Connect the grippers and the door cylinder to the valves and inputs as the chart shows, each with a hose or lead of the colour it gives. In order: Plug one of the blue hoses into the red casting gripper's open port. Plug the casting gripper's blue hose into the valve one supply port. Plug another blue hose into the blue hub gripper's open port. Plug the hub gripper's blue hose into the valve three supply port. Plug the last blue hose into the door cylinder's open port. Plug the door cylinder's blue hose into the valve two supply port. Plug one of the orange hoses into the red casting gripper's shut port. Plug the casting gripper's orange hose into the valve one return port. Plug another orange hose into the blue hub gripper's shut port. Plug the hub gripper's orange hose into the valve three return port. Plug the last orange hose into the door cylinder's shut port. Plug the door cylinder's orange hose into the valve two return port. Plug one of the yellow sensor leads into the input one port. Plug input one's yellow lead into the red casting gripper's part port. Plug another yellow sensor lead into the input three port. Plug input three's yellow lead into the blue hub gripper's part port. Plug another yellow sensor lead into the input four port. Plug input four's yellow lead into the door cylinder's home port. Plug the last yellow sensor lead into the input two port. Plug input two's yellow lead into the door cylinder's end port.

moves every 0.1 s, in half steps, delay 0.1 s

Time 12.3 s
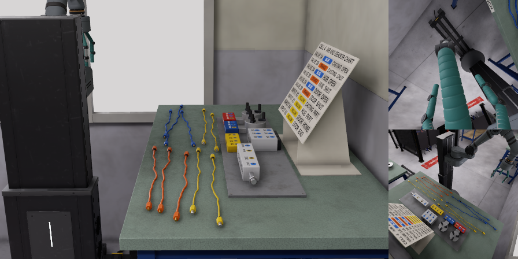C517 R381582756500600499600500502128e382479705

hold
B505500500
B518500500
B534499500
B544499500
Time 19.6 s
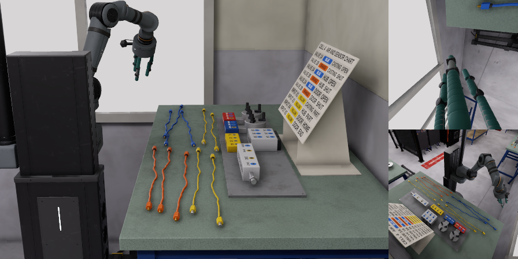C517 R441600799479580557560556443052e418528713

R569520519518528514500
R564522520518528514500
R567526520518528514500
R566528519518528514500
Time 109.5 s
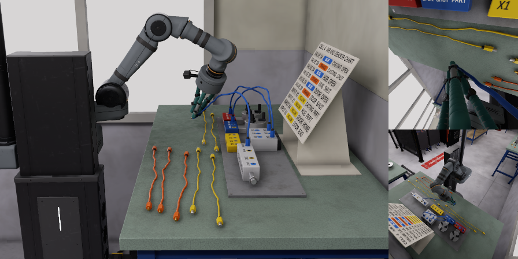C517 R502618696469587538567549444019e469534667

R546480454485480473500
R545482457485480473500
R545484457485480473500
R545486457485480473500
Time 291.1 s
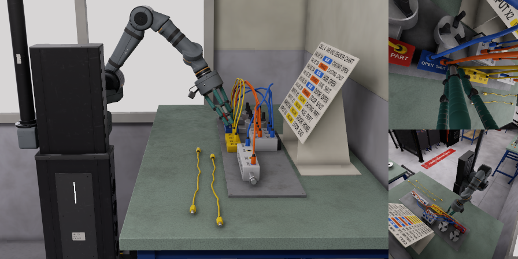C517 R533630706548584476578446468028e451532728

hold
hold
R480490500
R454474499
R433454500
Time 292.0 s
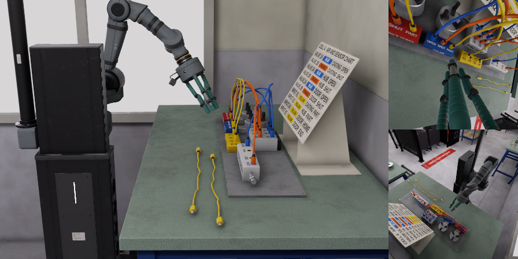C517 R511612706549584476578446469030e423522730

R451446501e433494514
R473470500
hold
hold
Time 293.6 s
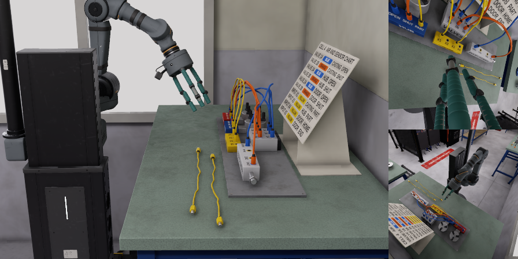C517 R505605671548584476578446468052e414521697

B487500500
hold
hold
R503508488510506507500 B499500500
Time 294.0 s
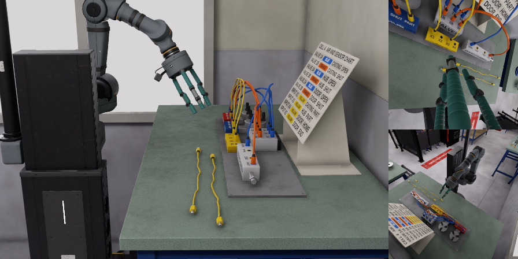C517 R505605669548584476578446469052e414521694

R506516471521512515500
R509516468527516517500
R507514480527516517500
R507510485527516517500
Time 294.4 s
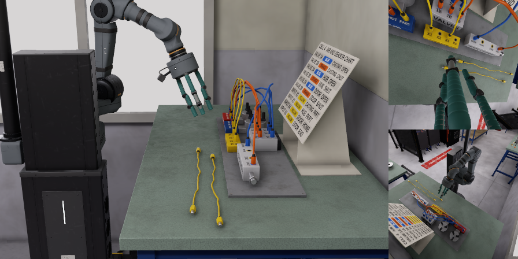C517 R506608663537592486579461453052e422521689

R507510482529516519500
R507510480529516519500
R507510482527516517500
R505510484527516517500
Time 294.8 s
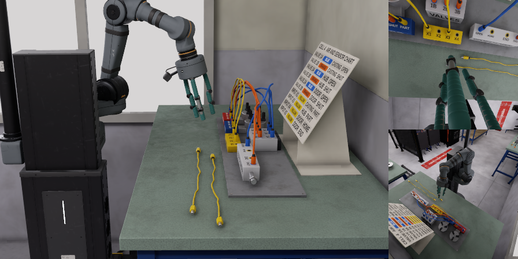C517 R507610659523597502576483438052e435523680

R505512484527516517500
R506512481527516517500
R506512481529516519500
R506512481529516519500
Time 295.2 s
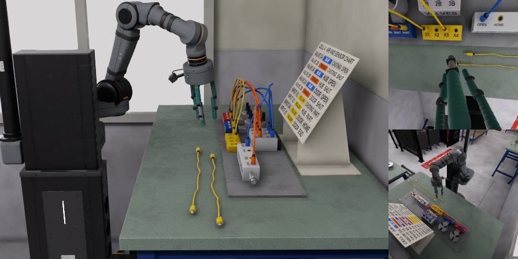C517 R508612655511597520568508427052e448525669

R506514481527516517500
R506514481527516517500
R506514481527518517500
R506514481527518517500
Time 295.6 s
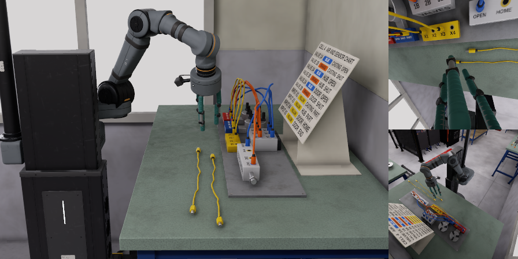C517 R510615650500591542554535424052e462532651

R505514484527516517500
R505514484527516517500
R506516481527516517500
R506516481527518517500
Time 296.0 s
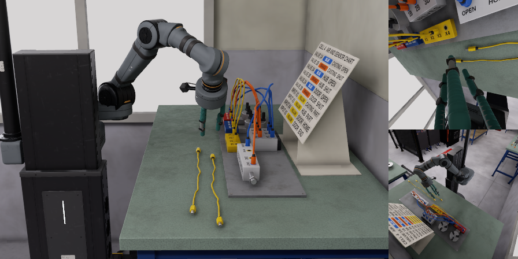C517 R511618647494580560538558428052e470540636

R504516482527518517500
R504516482527516517500
R504518482527516517500
R504520482527518517500
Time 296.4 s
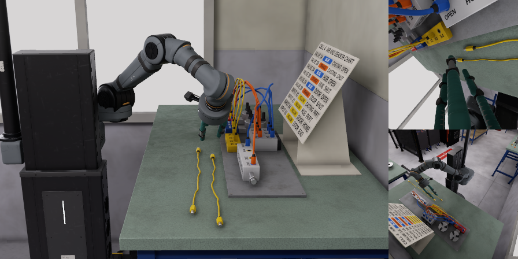C517 R512622643493564576520576438052e476551621

R506522481527518517500
R505530476525516517500
R504538472521512515500
R505538474512508509500e508562467
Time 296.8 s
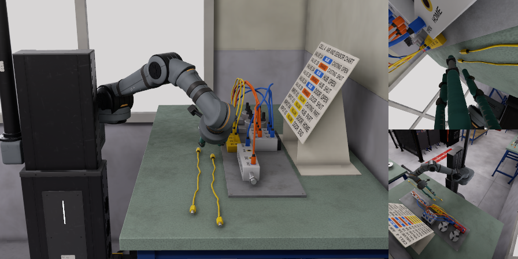C517 R513628638495548588503588452052e479564608

R505532479
R502518493
R500506497
hold
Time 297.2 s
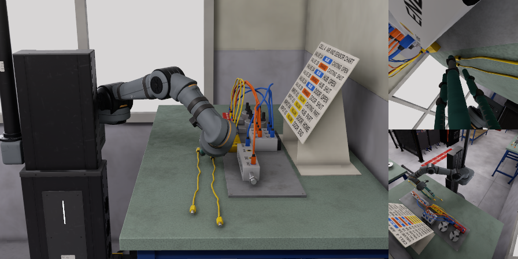C517 R514633635495546589501589454052e480570606

hold
hold
R498514504496502498476
R498526507493506498500
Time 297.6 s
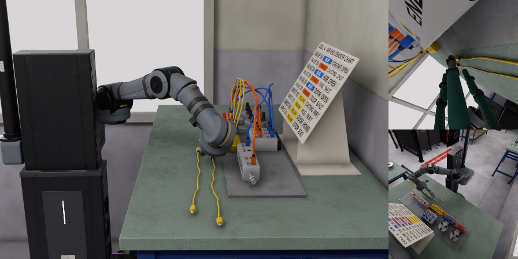C517 R513634635496547588501588453052e480570607

R501526512
R505522516
R506520515
R507514512
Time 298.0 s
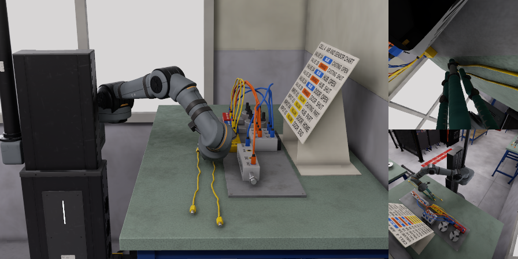C517 R514639638498549587500587451028e480571609

R503508508
hold
hold
hold
hold
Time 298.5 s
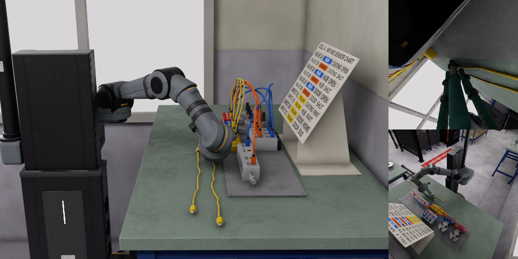C517 R514639638499549587500587451028e480571609

R502508506504500499500
R502506503507500500472
R502508503
R501508504502500499500
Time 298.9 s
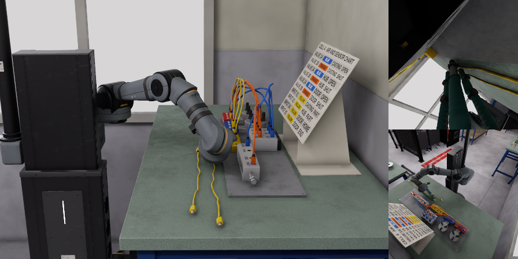C517 R514639638499546589500589454024e480573608

hold
hold
hold
hold
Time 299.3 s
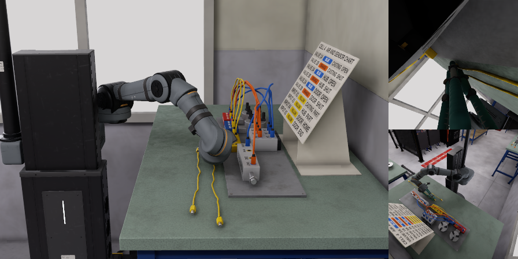C517 R514640638499545589500589455019e480573607

hold
hold
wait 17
R501484504
R502464506497498500500
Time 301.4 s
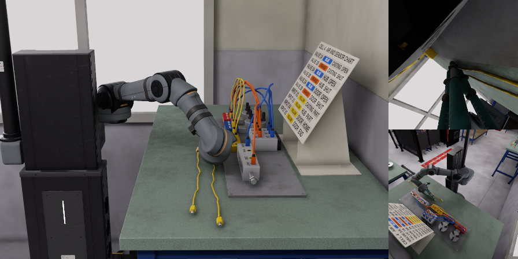C517 R514640638499545589500589455019e480573607

R504452512492494493500
R506452518488486487500
R509462518483482483500
R507474517480480480500
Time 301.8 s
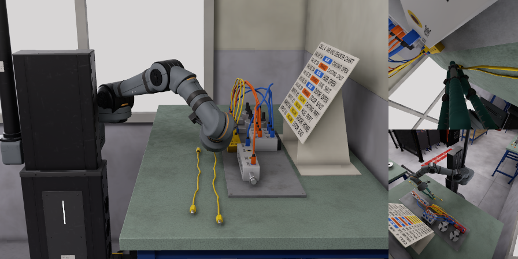C517 R515630641497553585510585448019e480562615

R505480514480478480500
R505480511480478480500
R505482511479480478500
R504484512479480478500
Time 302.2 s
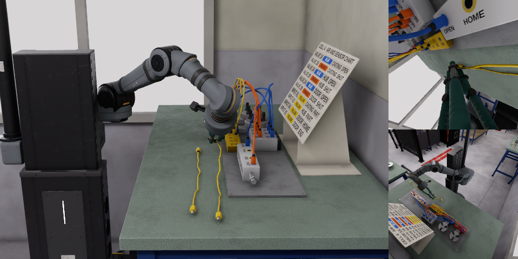C517 R517626644493564576529574440019e479556622

R501484512477480479500
R501484512479480481500
R502484513480480480500
R502486513479478478500
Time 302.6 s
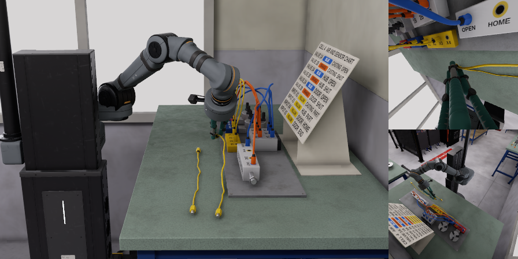C517 R517622646495578562552555435019e475545635

R501486512477478479500
R501486512479480481500
R502486513479480481500
R502488513477480479500
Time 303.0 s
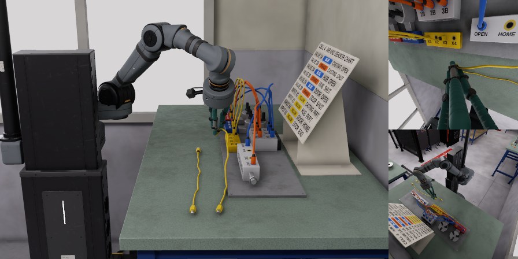C517 R518619649499588548570535437019e469538646

R504490512479480478500
R504490512479480478500
R505492511477480479500
R505494511479480481500
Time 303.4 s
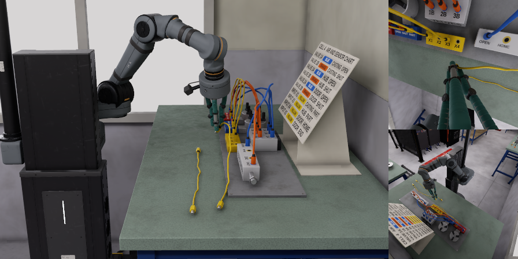C517 R519616652508594534583512445019e462533657

R505496511479480481500
R504498509477480479500
R504498509477480479500
R504498509479480478500
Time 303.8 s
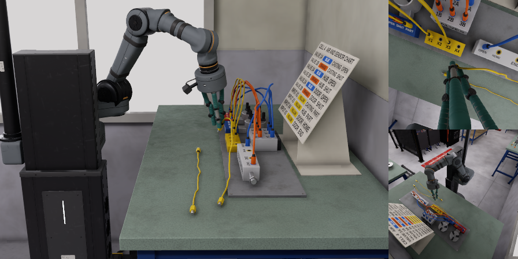C517 R520616654518596522590493457019e456530665

R506500508479480478500
R505502506477480479500
R505504506477480479500
R508506507477480479500
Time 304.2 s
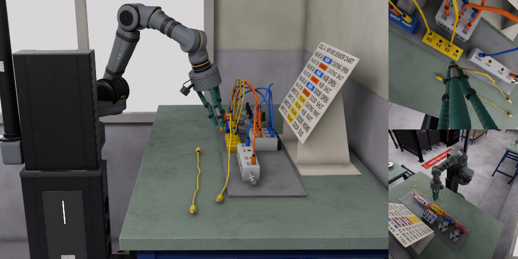C517 R521616655531595510593472474019e447527673

R510508507479480478500
R516510505480480480500
R528516501485486486500
R543524501490492493500
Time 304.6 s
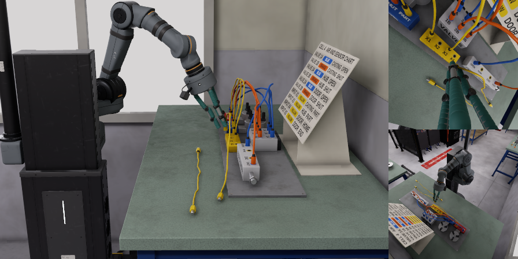C517 R523618657545589501589455495019e442526678

R544524502495496496500
R533518501
R517510500500500497500
hold
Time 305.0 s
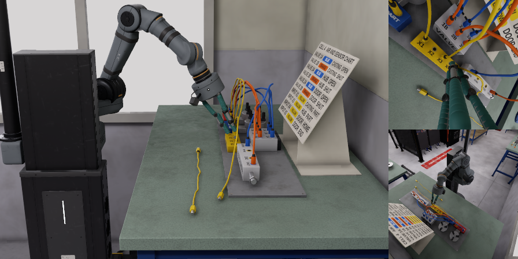C517 R531623657548588498588452500019e448528677

hold
hold
hold
hold
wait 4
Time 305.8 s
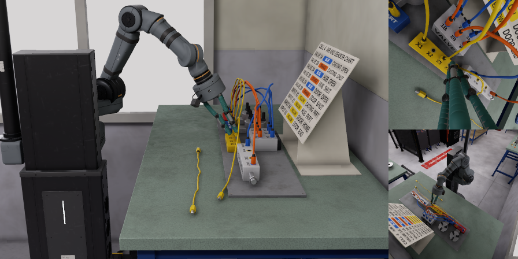C517 R532623657549587499587451500019e449529677

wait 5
R500508500499500498500
R500518500498500497500
R500520500
R500516500
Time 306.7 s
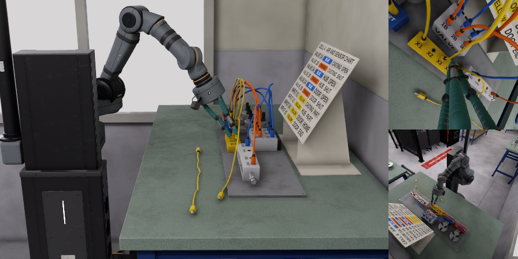C517 R532626657550587498587450501019e449529677

R500516500
R500518500
hold
hold
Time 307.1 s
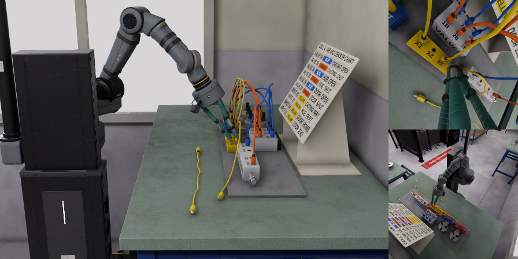C517 R532628657551586498586449501019e450530677

hold
hold
hold
hold
R500506500
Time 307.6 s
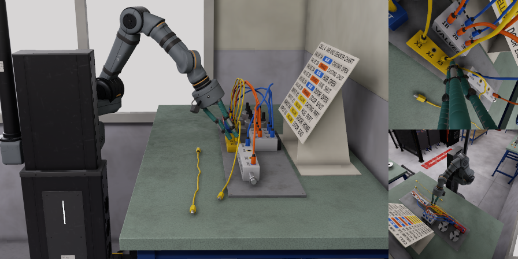C517 R532628657551586498586449501019e450530677

R500500500
R500494500
R498488501
R498484501
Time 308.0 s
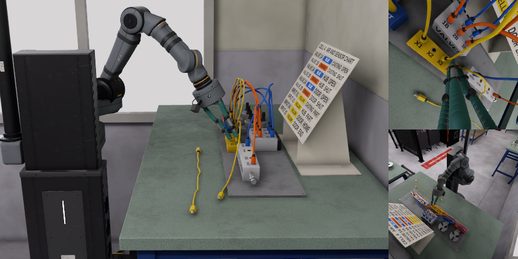C517 R532627657550587498587450501019e450530677

R500484500
R502484499
R500486500
hold
